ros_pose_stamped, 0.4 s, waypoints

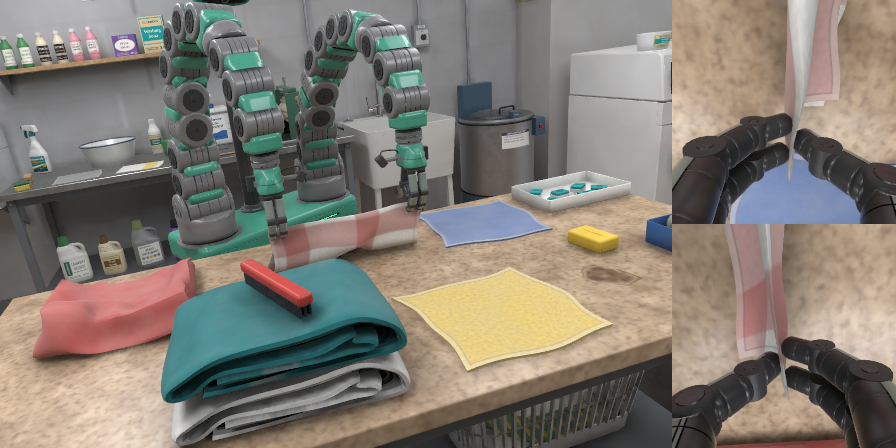R 467 -246 107, 1 -1 -100, 90 -44 1, 0, tips 0 -9 145, 12 6 146, -12 6 146. L 608 45 106, 0 0 -100, -90 44 0, 0, tips 0 14 144, 12 -2 145, -12 -3 145. Camera 1372 -803 474, -74 59 -33, 65 75 -12
right_pose: {position: {x: 0.4672, y: -0.2459, z: 0.1070}, orientation: {x: 0.849, y: 0.529, z: 0.001, w: 0.004}}
right_gripper: {position: 0.0000}
right_thumb: {thumb_x: 0.0000, thumb_y: -0.0094, thumb_z: 0.1450}
right_index: {index_x: 0.0115, index_y: 0.0062, index_z: 0.1461}
right_middle: {middle_x: -0.0115, middle_y: 0.0063, middle_z: 0.1456}
left_pose: {position: {x: 0.6081, y: 0.0450, z: 0.1065}, orientation: {x: 0.530, y: -0.848, z: 0.000, w: 0.001}}
left_gripper: {position: 0.0000}
left_thumb: {thumb_x: 0.0000, thumb_y: 0.0142, thumb_z: 0.1441}
left_index: {index_x: 0.0115, index_y: -0.0017, index_z: 0.1454}
left_middle: {middle_x: -0.0115, middle_y: -0.0028, middle_z: 0.1450}

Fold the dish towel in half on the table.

right_pose: {position: {x: 0.5064, y: -0.2660, z: 0.0682}, orientation: {x: 0.849, y: 0.529, z: 0.003, w: 0.008}}
right_thumb: {thumb_x: 0.0000, thumb_y: 0.0129, thumb_z: 0.1326}
right_index: {index_x: 0.0115, index_y: -0.0101, index_z: 0.1381}
right_middle: {middle_x: -0.0115, middle_y: -0.0094, middle_z: 0.1380}
left_pose: {position: {x: 0.6498, y: 0.0260, z: 0.0683}, orientation: {x: 0.530, y: -0.848, z: 0.004, w: -0.003}}
left_thumb: {thumb_x: 0.0000, thumb_y: -0.0056, thumb_z: 0.1343}
left_index: {index_x: 0.0115, index_y: 0.0134, index_z: 0.1368}
left_middle: {middle_x: -0.0115, middle_y: 0.0116, middle_z: 0.1373}
